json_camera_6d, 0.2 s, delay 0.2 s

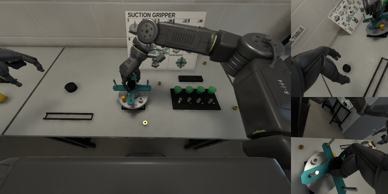R -59 -58 458, 0 54 84, -82 49 -31, 28, tips 13 11 105, 12 67 106, 6 36 62, -8 34 55, -18 33 50. L -398 -73 365, 0 54 84, -42 76 -49, 64, tips 12 -1 105, 20 -78 105, 5 -78 105, -9 -34 56, -18 -33 50. Base. Head 0 57. Camera 491, 0 -54 -84
{"right": {"position": [-0.059, -0.058, 0.458], "rotation": [0.578, 0.687, -0.441, -0.816, 0.485, -0.313], "gripper": 0.028, "thumb": [0.013, 0.011, 0.105], "index": [0.012, 0.067, 0.106], "middle": [0.006, 0.036, 0.062], "ring": [-0.008, 0.034, 0.055], "little": [-0.018, 0.033, 0.050]}, "left": {"position": [-0.398, -0.073, 0.365], "rotation": [0.906, 0.356, -0.228, -0.423, 0.762, -0.490], "gripper": 0.064, "thumb": [0.012, -0.001, 0.105], "index": [0.020, -0.078, 0.105], "middle": [0.005, -0.078, 0.105], "ring": [-0.009, -0.034, 0.056], "little": [-0.018, -0.033, 0.050]}, "base": [0.000, 0.000, 0.000], "head": [0.001, 0.999]}

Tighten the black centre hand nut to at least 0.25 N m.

{"right": {"position": [-0.059, -0.058, 0.459], "rotation": [0.463, 0.748, -0.475, -0.886, 0.392, -0.248], "gripper": 0.017, "thumb": [0.012, 0.019, 0.105], "index": [0.012, 0.061, 0.106], "middle": [0.006, 0.036, 0.062], "ring": [-0.008, 0.034, 0.055], "little": [-0.018, 0.033, 0.050]}, "left": {"position": [-0.398, -0.073, 0.365], "rotation": [0.906, 0.356, -0.228, -0.423, 0.763, -0.490], "gripper": 0.065, "thumb": [0.012, -0.001, 0.105], "index": [0.019, -0.078, 0.105], "middle": [0.005, -0.078, 0.105], "ring": [-0.009, -0.034, 0.056], "little": [-0.018, -0.033, 0.050]}, "base": [0.000, 0.000, 0.000], "head": [0.001, 0.999]}
